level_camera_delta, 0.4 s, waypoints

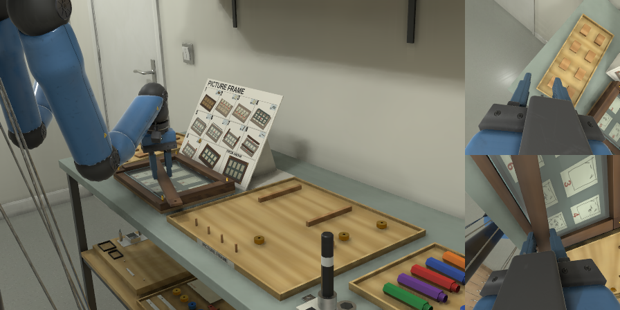R -229 534 1482, 1 100 0, 96 -1 29, 30. L -541 436 1905, 25 82 51, 90 0 -44, 46. Base. Camera 1470, -2 31 95, 100 5 0

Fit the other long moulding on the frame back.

R437497552501480500470 L500500500 B500500500
